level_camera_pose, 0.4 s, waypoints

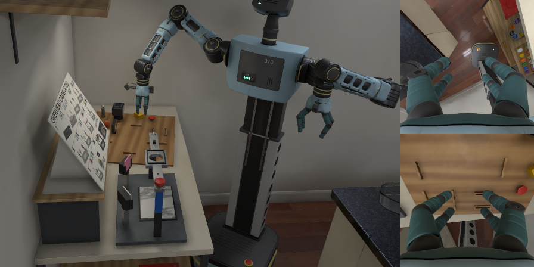R -221 805 1768, 0 100 -1, -2 1 100, 53, tips 18 -34 131, 19 34 131, -19 34 131, -19 -34 131. L 454 578 1212, 0 100 0, -89 0 46, 60, tips 19 38 131, 19 -38 131, -19 -37 131, -19 38 131. Base. Camera 978, 4 46 89, 100 -9 0
R445701692500600499498501600053t500500500i500500500m500500500r500500500 L614645553500600500411500546060t500500500i500500500m500500500r500500500 B500500500

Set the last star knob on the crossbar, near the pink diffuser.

R452721731500600500488500599052 Li500501500
